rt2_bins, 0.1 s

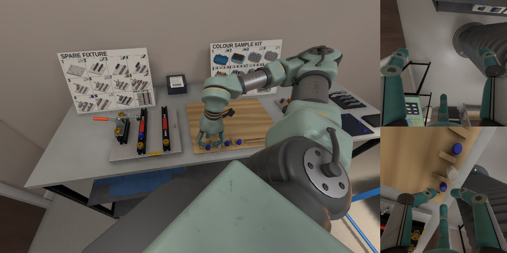R 281 -342 70, 0 0 -100, -75 66 0, 34, tips 0 -25 146, 21 12 147, -22 12 146. L 307 332 323, 0 0 -100, 0 -100 0, 142, tips 0 82 147, 71 -41 147, -71 -41 147. Base. Head -43 49. Camera 81 -53 552, 48 -45 -75, -68 -74 0

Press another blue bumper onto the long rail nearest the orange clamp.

0 128 127 123 128 128 128 195 128 128 128 128 128 128 128 128 128 128 128 128 128 128 128 0 128 128 128 128 128 128 128 128 128 128 128 128 128 128
